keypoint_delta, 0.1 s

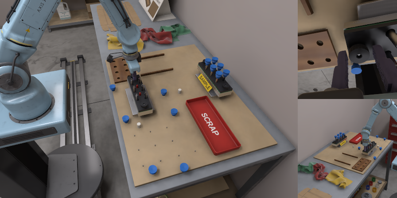R -88 588 727, 0 100 0, 30 0 -95, 36. Base. Camera 683, -1 73 69, 100 2 0

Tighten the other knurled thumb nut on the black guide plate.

R493500496476500485524500515 B500500500
